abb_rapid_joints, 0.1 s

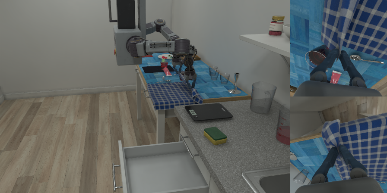R joints 99 35 67 105 68 7 69, 402 -179 944, 17 0 -98, -98 0 -17, 2. L joints 105 23 59 103 61 2 -101, 401 130 945, 17 0 -98, -98 -1 -17, 2. Torso joints 556. Base. Camera -128 -1606 1546, 14 90 -41, 99 -16 -1
T_ROB_R: MoveAbsJ [98.8,34.8,67.3,104.6,67.8,6.8,68.6], vmax, fine, tool0;
T_ROB_R: g_MoveTo 2.4;
T_ROB_L: MoveAbsJ [104.5,22.8,59.4,103.3,60.7,2.3,-100.8], vmax, fine, tool0;
T_ROB_L: g_MoveTo 2.1;
Set_torso [556.4];
Set_base [0.0,0.0,0.0];

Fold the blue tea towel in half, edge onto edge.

T_ROB_R: MoveAbsJ [98.8,34.7,67.4,104.6,67.7,6.9,68.7], vmax, fine, tool0;
T_ROB_R: g_MoveTo 4.3;
T_ROB_L: MoveAbsJ [104.6,22.9,59.4,103.3,60.7,2.4,-100.9], vmax, fine, tool0;
T_ROB_L: g_MoveTo 0.0;
Set_base [-49.4,-0.3,0.2];
